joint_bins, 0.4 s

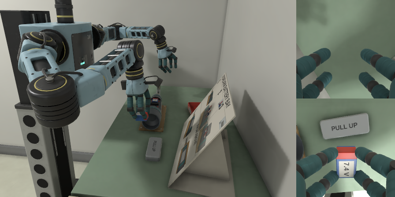R joints 65 56 -65 134 -105 98 -8, 376 -159 939, 15 4 -99, -15 -99 -6, 20, tips 19 -17 130, 19 20 130, -19 19 131, -19 -17 131. L joints 64 88 -61 121 -108 80 -95, 459 404 967, 37 15 -92, -55 -76 -35, 37, tips 18 27 131, 19 -27 131, -19 -27 131, -19 27 131. Torso joints 668. Base. Camera 484 -843 1269, -11 92 -37, 99 13 1

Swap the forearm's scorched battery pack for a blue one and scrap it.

148 69 110 94 131 141 71 13 128 127 129 128 127 128 128 128 128 128 128 128 128 129 128 129 128 127 128 87 128 128 128 128 128 128 128 128 128 128 128 128 129 128 128 128
